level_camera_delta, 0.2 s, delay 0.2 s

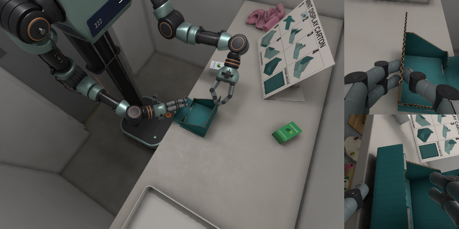R -27 740 415, 90 30 33, 39 -89 -22, 81, tips 0 -54 145, 12 45 147, -12 44 146. L 133 655 379, -34 64 -69, -90 1 45, 0, tips 0 7 145, 12 -7 146, -12 -7 146. Base. Camera 796, -9 89 45, 100 10 0

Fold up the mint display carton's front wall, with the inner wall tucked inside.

R520490487503501507450t500532497i500481498m500481498 L501503499501500500501t500482491i500516492m500518490
